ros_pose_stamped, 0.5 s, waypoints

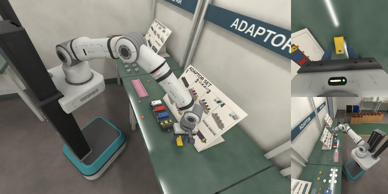R 160 -681 826, 0 0 -100, -62 79 0, 46. Base. Camera -263 -694 1480, 61 37 -70, 58 -81 7
pose: {position: {x: 0.1605, y: -0.6814, z: 0.8263}, orientation: {x: -0.326, y: 0.945, z: 0.000, w: 0.001}}
gripper: {position: 0.0461}
base: {forward: 0.0000, left: 0.0000, turn_left: 0.000}

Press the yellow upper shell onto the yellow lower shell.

pose: {position: {x: 0.1615, y: -0.6805, z: 0.8164}, orientation: {x: -0.329, y: 0.944, z: -0.002, w: 0.001}}
gripper: {position: 0.0411}
base: {forward: 0.0009, left: 0.0000, turn_left: 0.000}
